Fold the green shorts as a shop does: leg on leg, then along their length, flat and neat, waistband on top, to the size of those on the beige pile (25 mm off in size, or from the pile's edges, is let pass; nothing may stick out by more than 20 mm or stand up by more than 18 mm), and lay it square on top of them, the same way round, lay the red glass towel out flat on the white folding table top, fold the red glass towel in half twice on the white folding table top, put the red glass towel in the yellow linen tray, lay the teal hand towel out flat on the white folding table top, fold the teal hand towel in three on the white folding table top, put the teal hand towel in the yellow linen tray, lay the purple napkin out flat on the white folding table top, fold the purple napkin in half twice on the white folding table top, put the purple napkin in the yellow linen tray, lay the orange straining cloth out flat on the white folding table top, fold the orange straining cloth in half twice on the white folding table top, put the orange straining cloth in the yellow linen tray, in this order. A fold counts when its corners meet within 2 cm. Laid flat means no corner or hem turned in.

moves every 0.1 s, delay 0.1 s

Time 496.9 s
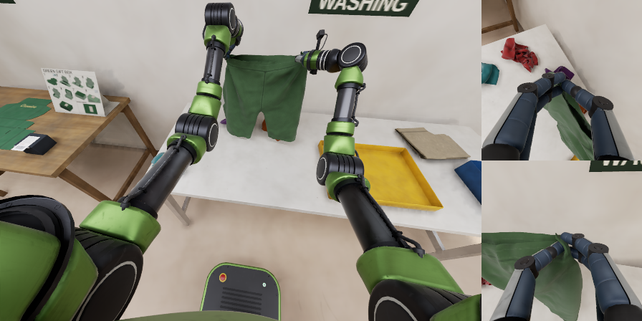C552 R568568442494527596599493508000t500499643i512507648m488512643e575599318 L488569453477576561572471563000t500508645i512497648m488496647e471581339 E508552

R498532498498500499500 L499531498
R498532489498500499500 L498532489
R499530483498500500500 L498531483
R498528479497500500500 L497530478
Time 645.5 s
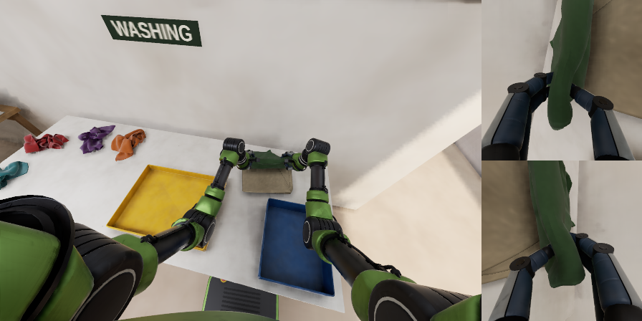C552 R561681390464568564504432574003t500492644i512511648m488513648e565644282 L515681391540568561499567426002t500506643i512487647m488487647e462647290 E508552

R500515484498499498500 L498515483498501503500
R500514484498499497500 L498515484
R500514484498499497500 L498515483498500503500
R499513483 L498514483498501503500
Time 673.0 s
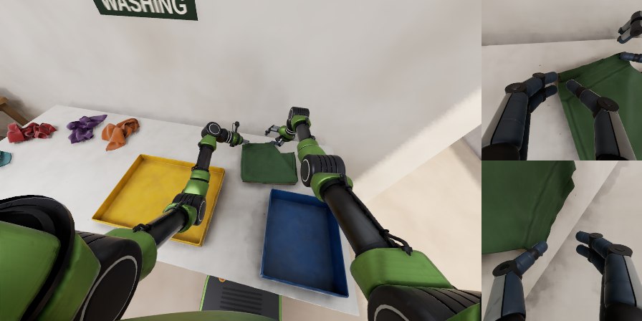C552 R545670423444569546451427548043t500469645i512530646m488530647e563604320 L503668415535572560590494456012t500515646i512486647m488486647e457641304 E508552

hold
hold
hold
hold
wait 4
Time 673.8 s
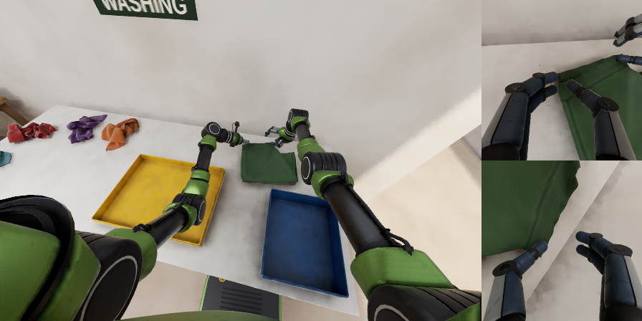C552 R545672423444569546450428548043t500469645i512530646m488530647e563603321 L503668415535572560590494456012t500515646i512486647m488486647e457641304 E508552

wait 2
R500499496
R500500496
R500502496
R500503497
R500504497
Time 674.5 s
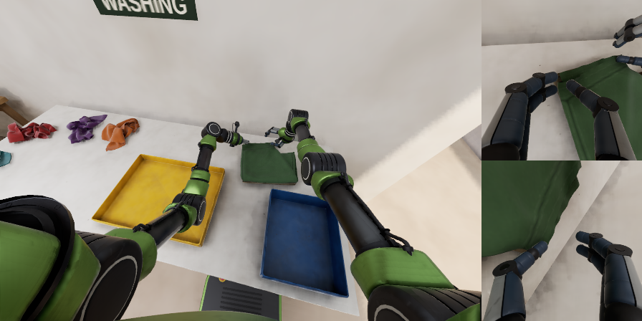C552 R545673423444569546450428548043t500469645i512530646m488530647e563603320 L503668415535572560590494456012t500515646i512486647m488486647e457641304 E508552

R500504497
R500505496e500478509
R500504495t500499500
R500503495e500485505
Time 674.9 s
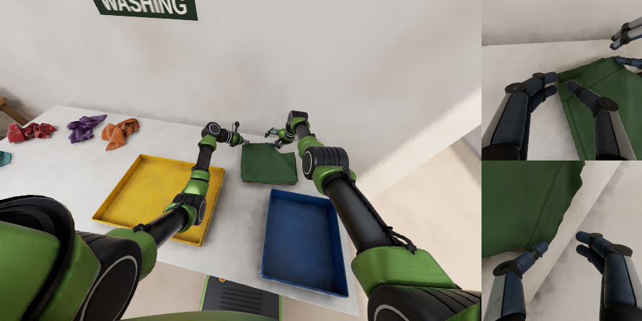C552 R545675423444569546450427548042t500471645i512530646m488530647e563599322 L503668415535572560590494456012t500515646i512486647m488486647e457641304 E508552

L500499500
Rt500496501
Rt500495501
hold
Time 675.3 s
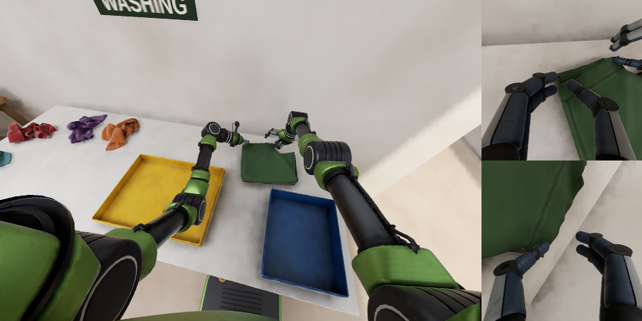C552 R545675423444569546450428548041t500472645i512530646m488530647e564594324 L504668416535572560590494456012t500515646i512486647m488486647e457641304 E508552

Rt500494502
Rt500493502
Rt500493502
R498502495t500492501
hold
Rt500492501
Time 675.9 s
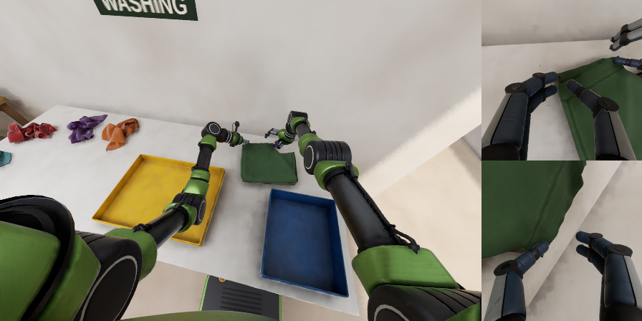C552 R545675423444569546450428548042t500471645i512530646m488530647e564594324 L504668416535572560590494456012t500515646i512486647m488486647e457641304 E508552

Rt500492501
Rt500491501
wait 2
R500500495500500501500t500491501e501527490
R502497494501499502500
R504493493503499504500t500491501
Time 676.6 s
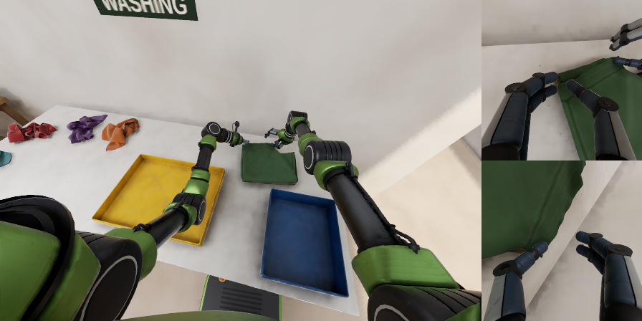C552 R545675423444569546450428548043t500470645i512530646m488530647e563596324 L504668416535572560590494456012t500515646i512486647m488486647e457641304 E508552

R507489491504498505500
R510488490504498505500
R512489489504498505500t500497501
R513492489t500500501
